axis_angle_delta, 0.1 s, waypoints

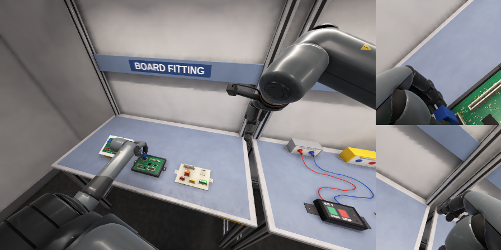R 505 -9 480, 0 0 -100, 100 0 0, 96, tips 17 -13 122, 29 106 123, 6 107 125, -18 107 121. L 467 524 75, 0 1 -100, -99 -13 0, 15, tips 17 -30 123, 25 -63 125, 6 -62 124, -14 -42 56. Base. Camera 127 37 746, 70 33 -63, 43 -90 0

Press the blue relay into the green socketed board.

right position: 0.0 0.0 -0.1
left position: -0.3 -0.2 -0.6; rotation: 0.00 -1.00 -0.02 1.1; gripper: 0.1; thumb: 0.2 -2.1 -0.7; index: -0.1 1.1 -0.4; middle: 0.0 1.2 -0.5; ring: 0.0 0.1 0.1
base: 0.0 0.0 0.0
